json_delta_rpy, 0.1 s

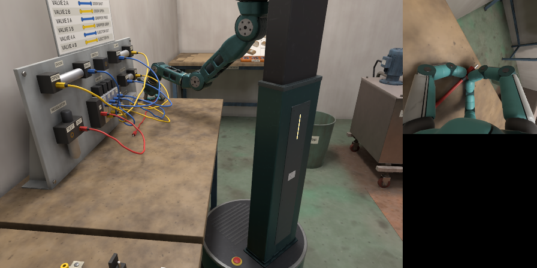R 702 93 810, 47 -47 -75, -34 -88 33, 8, tips 0 -16 136, 5 3 130, -13 8 135. Base. Camera -689 864 1290, 71 -56 -42, -63 -78 -2

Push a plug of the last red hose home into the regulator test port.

{"arm": {"position": {"x": -0.3, "y": 0.7, "z": 6.5}, "grip": 0.00, "index": {"index_x": 1.2, "index_y": 1.1, "index_z": 1.8}, "middle": {"middle_x": -1.0, "middle_y": -0.4, "middle_z": 1.1}}}
